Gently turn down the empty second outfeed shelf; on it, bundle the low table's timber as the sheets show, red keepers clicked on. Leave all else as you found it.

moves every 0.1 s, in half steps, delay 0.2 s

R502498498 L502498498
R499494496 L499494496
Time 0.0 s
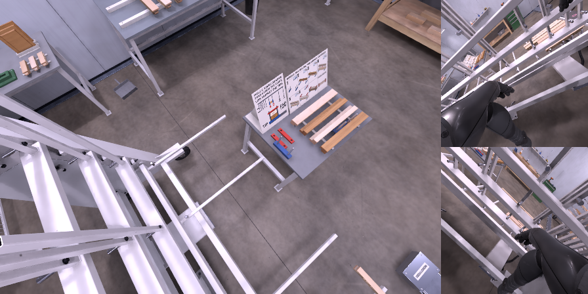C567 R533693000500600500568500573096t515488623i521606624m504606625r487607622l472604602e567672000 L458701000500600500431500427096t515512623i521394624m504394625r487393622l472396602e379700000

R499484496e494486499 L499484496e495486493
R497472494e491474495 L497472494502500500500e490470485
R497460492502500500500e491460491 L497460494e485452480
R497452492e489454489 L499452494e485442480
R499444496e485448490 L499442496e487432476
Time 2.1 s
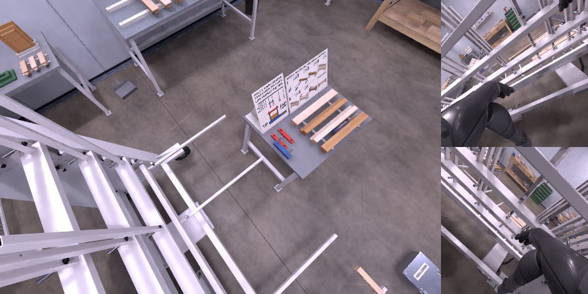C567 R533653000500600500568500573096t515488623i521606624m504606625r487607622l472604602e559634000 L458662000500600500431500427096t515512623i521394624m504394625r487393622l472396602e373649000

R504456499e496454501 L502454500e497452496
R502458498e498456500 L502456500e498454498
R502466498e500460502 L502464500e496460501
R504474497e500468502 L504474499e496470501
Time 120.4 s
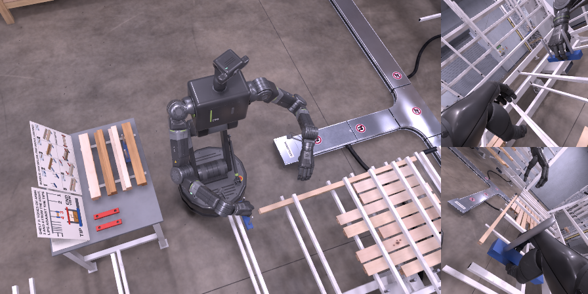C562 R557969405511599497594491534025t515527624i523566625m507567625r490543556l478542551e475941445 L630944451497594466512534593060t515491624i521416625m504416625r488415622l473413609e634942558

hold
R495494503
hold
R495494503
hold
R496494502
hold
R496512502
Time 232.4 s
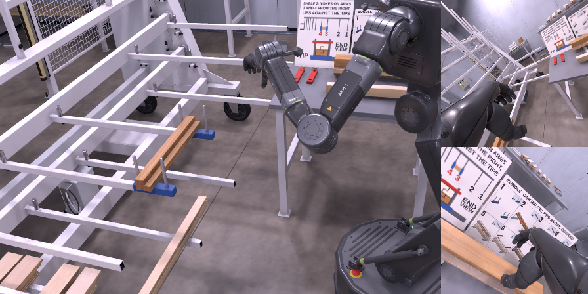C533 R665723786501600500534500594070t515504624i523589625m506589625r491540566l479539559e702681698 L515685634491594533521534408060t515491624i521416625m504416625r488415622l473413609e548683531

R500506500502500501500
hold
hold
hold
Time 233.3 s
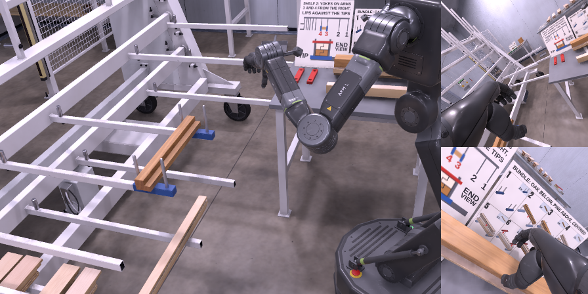C533 R665735785500600500535500594070t515504624i523589625m506589625r491540566l479539559e700685695 L515685634491594533521534408060t515491624i521416625m504416625r488415622l473413609e548683531

R500542500
R500526500
R501514498t500505500i500496500m500497500
Rt500507500i500494500m500495500
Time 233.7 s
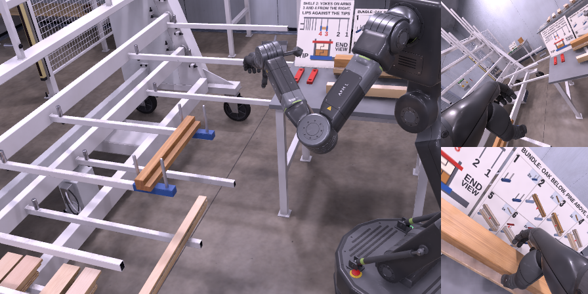C533 R665747786500600500534500594070t515504624i523589625m506589625r491540566l479539559e696687694 L515685634491594533521534408060t515491624i521416625m504416625r488415622l473413609e548683531

Ri500494500m500495500
Rt500505500i500494500m500495500
Rt499504500i500495500m500495500
Rt499500500i500495500m500495500
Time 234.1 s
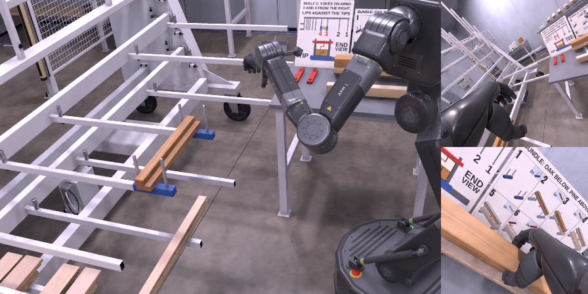C533 R665748785500600500534500594059t516510624i523583625m506585625r491540566l479539559e696687694 L515685634491594533521534408060t515491624i521416625m504416625r488415622l473413609e548683531

Ri501500500m500495500
Rt500501500m501500500
Rt501515499i500494500m500496499r500501499l500500499
Rt502527496i499487499m500490498r500500497l501500497
Rt503534492i498483497m499485496
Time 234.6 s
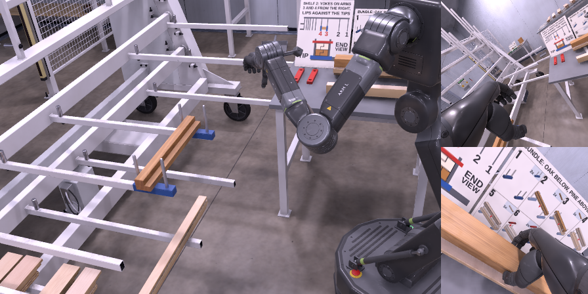C533 R666748786500600500535500594055t515511624i524580625m507580625r491540566l479539559e696687694 L515685634491594533521534408060t515491624i521416625m504416625r488415622l473413609e548683531

Rm499485496r500500497l501501497
Rt503534492i498482497m499483496r500500497l501500498
Rl500500498
Rr499500497l500500498
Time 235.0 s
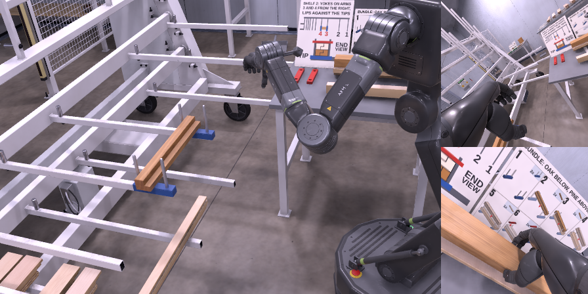C533 R665748785500600500534500594050t515514624i524579625m506579625r491540563l479539556e696687694 L515685634491594533521534408060t515491624i521416625m504416625r488415622l473413609e548683531

hold
Rt503534491r500501497l500501498
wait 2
R500494500r499501499l500501498
R500484500
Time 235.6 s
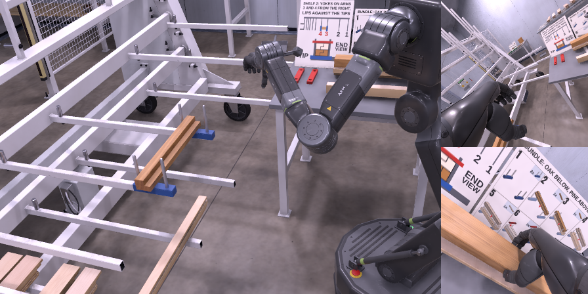C533 R665748785500600500534500594050t515514624i524579625m506579625r491541557l479541552e696687694 L515685634491594533521534408060t515491624i521416625m504416625r488415622l473413609e548683531

R500454500
R497416501r500501499e525484512
R485384500500496500500
R470368497500490500500
R446368493499482502500
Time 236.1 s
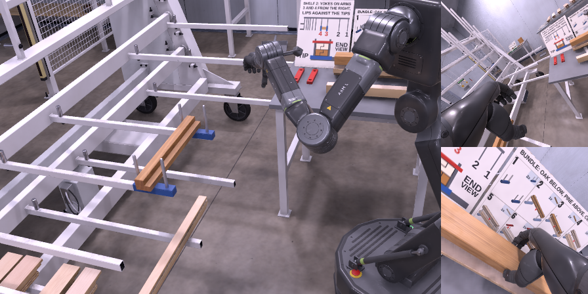C533 R665741786500600500535500594050t515514624i524579625m506579625r490542557l478541551e699686694 L515685634491594533521534408060t515491624i521416625m504416625r488415622l473413609e548683531

R427374491499474502500
R406392483500468500500
R395408480500464500500
R384430470500458500500
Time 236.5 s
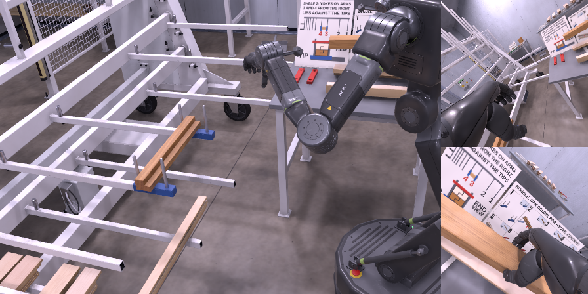C533 R657718785500600500525500597050t515514624i523579625m506579625r490542556l478541551e699681699 L515685634491594533521534408060t515491624i521416625m504416625r488415622l473413609e548683531

R383450468500456500500
R399472466500462500500t501534491r500501500
R423484471499472502500e469494505
R456492480499484502500e486496502
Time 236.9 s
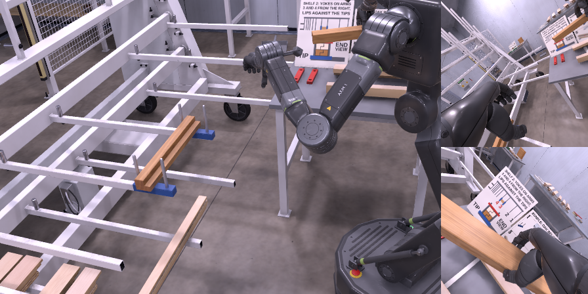C533 R632704780501600500495500600050t515514624i524579625m506579625r490542556l478541551e688678703 L515685634491594533521534408060t515491624i521416625m504416625r488415622l473413609e548683531

R480492491
hold
hold
hold
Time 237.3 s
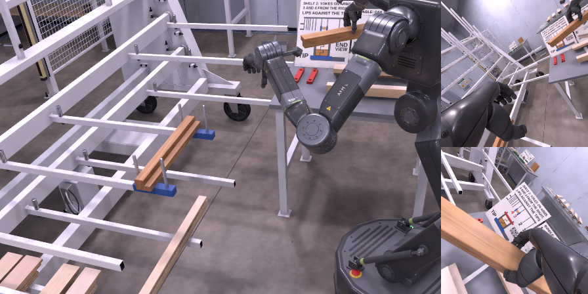C533 R624703777500600500485500599050t514514624i524579625m506579625r490543556l478541551e685677703 L515685634491594533521534408060t515491624i521416625m504416625r488415622l473413609e548683531

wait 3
R503492497
hold
hold
R501494498
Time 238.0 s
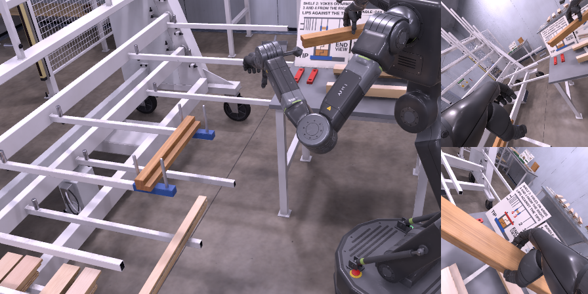C533 R624703777500600500485500599050t514514624i524579625m506579625r490543556l478541551e686677703 L515685634491594533521534408060t515491624i521416625m504416625r488415622l473413609e548683531

hold
B500501502
B502503508
B504507518
B506511528
B507515536
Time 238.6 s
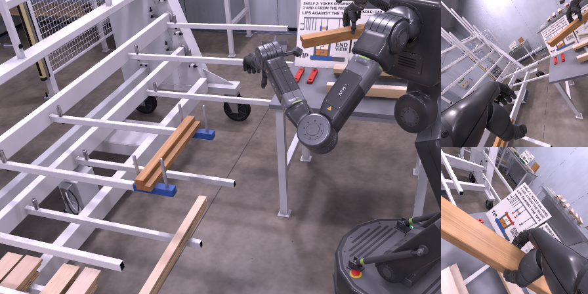C533 R621703776500600500483500599050t514514624i524579625m506579625r490543556l478541551e682677704 L514684632490594533522534409060t515491624i521416625m504416625r488415622l473413609e548683529

B509519545
R498492495 B510522553
B511525560
B512528567
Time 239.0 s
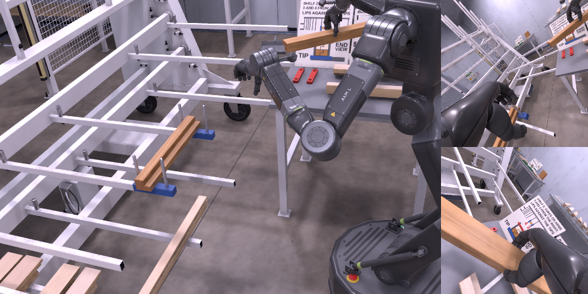C533 R598703772500600500474500597050t514514624i524579625m506579625r490543556l478541551e667677705 L505685618487594532531534411060t515491624i521416625m504416625r488415622l473413609e549683519

B513530572
Rt504534491m500483495 B514532578
B514534582
B515535584
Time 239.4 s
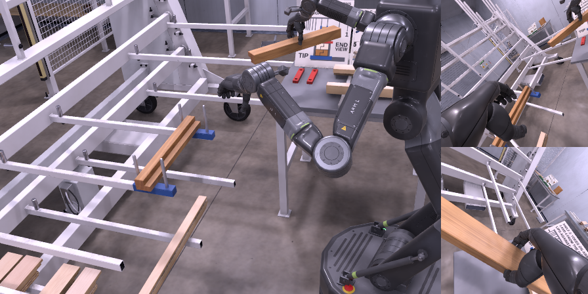C533 R548703753500600500454500589050t514514624i524579625m506579625r490543556l478541551e625677703 L491685583481594528549534420060t515491624i521416625m504416625r488415622l473413609e556683493

B515535585
B515535585
B515535584
B514534581
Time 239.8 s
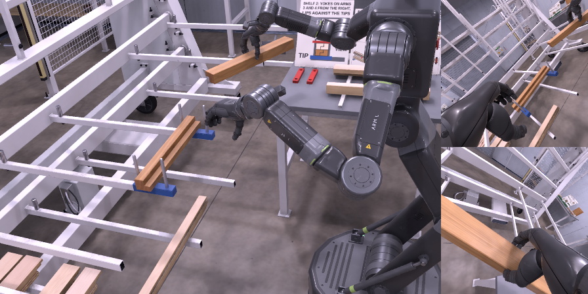C533 R505703725500600500436500577050t515514624i524579625m506579625r490543556l478541551e596677694 L485685547475594524565534432060t515491624i521416625m504416625r488415622l473413609e566683476

B514533579
B513531575
B513528568
B512526563
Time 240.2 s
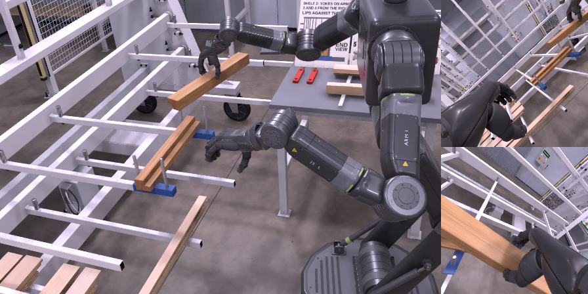C533 R460703678500600500418500557050t515514624i524579625m506579625r490543556l478541551e553677669 L488685501470594516581534452060t515491624i521416625m504416625r488415622l473413609e588683452

B511523556
Rt502534491 B509520548
B507516539
B505512530
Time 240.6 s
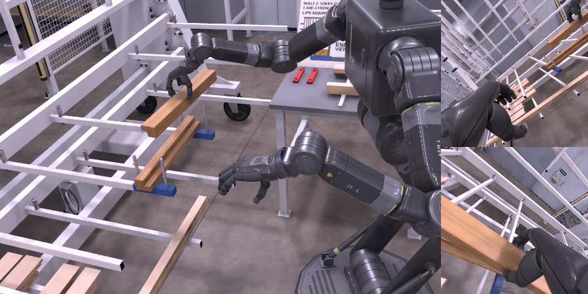C533 R438703640500600500409500542050t515514624i524579625m506579625r490543556l478541551e532677650 L497685471468594511588534467060t515491624i521416625m504416625r488415622l473413609e603683441

B504508521
B502504511
hold
hold
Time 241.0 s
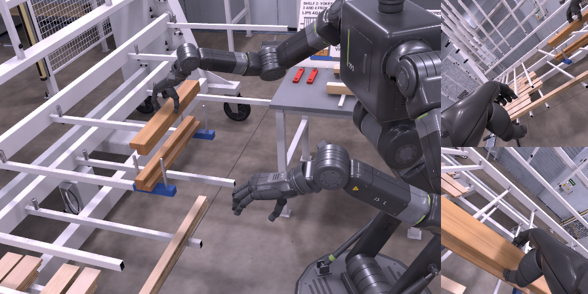C533 R431703623500600500406500535050t515514624i524579625m506579625r490543556l478541551e525677642 L503685459467594508590534474060t515491624i521416625m504416625r488415622l473413609e609683438

hold
hold
hold
R512518503497500501500
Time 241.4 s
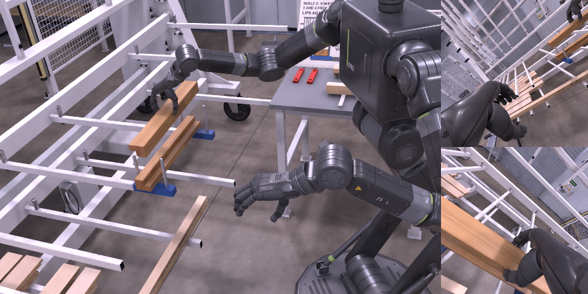C533 R431703623500600500406500534050t515514624i524579625m506579625r490543556l478541551e525677641 L503685459467594508590534475060t515491624i521416625m504416625r488415622l473413609e609683438

R521544507495500502500
R523574508
R511582505497500501500
R504588502
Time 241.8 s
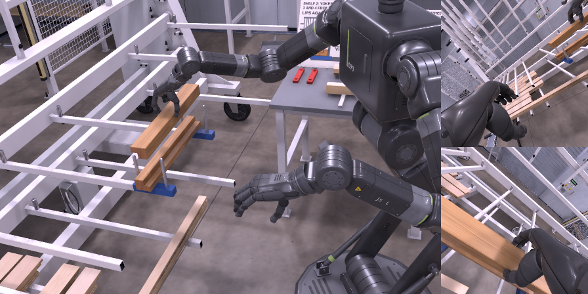C533 R432708623500600498406500534050t515514624i524579625m506579625r490543556l478541551e527680643 L503685458467594508590534475060t515491624i521416625m504416625r488415622l473413609e609683438

R504584500
R510570498
R512552497
R511528496
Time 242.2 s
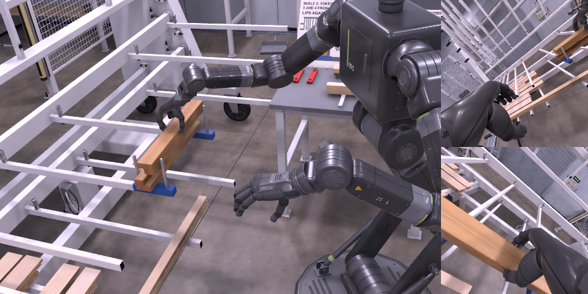C533 R434727623500600497406501534050t515514624i524579625m506579625r490543556l478541551e532686641 L503685458467594508590534475060t515491624i521416625m504416625r488415622l473413609e609683438

R507508499
hold
hold
hold
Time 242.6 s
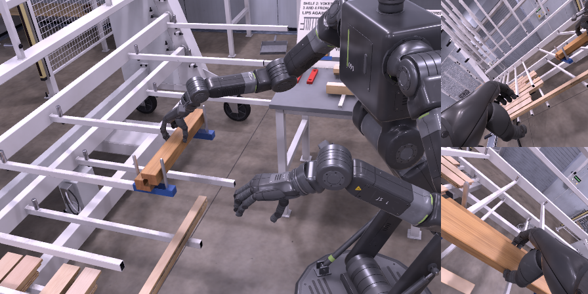C533 R435733623500600497406500534050t515514624i524579625m506579625r490543556l478541551e534688640 L503685458467594508590534475060t515491624i521416625m504416625r488415622l473413609e609683438

hold
Rt501534491
hold
R502492501
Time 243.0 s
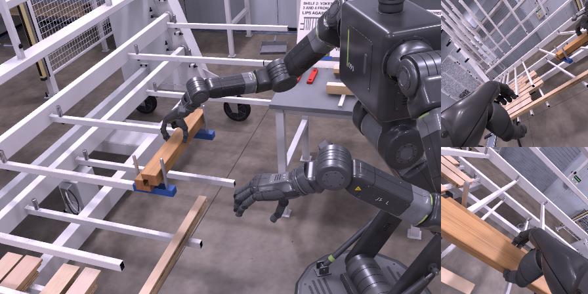C533 R435733623500600497406501534050t515514624i524579625m506579625r490543556l478541551e534688640 L503685458467594508590534475060t515491624i521416625m504416625r488415622l473413609e609683438

hold
hold
R505496498497500501500
R507502494496500500500
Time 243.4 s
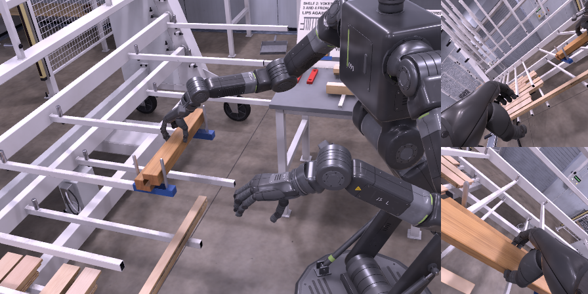C533 R435733623500600497406501534050t514514624i524579625m506579625r490543556l478541551e534688640 L503685458467594508590534475060t515491624i521416625m504416625r488415622l473413609e609683438

R509506495
R506508496
R503508497
R503508499
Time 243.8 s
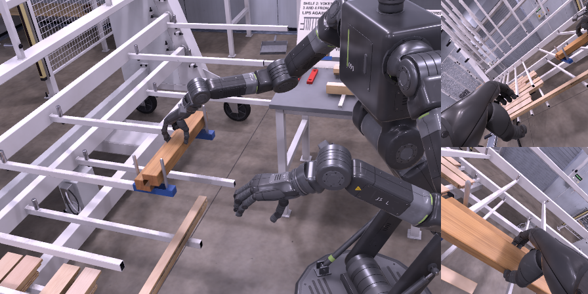C533 R436735622499600495406501534050t514514624i523579625m506579625r490543556l478541551e535688640 L503685458467594508590534475060t515491624i521416625m504416625r488415622l473413609e609683438

R503504499
hold
hold
hold
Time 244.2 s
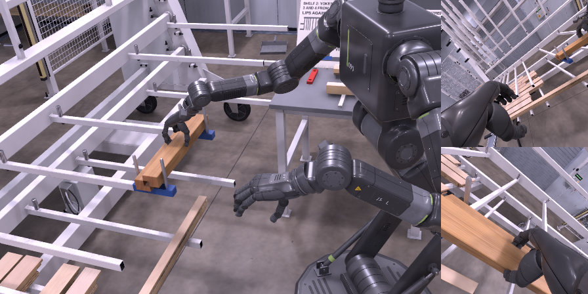C533 R436737622499600495406501534050t514514624i523579625m506579625r490543556l478541551e535689639 L503685458467594508590534475060t515491624i521416625m504416625r488415622l473413609e609683438

hold
hold
R503496499
Rt503534491i500482496
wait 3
R504496500503498499500
hold
hold
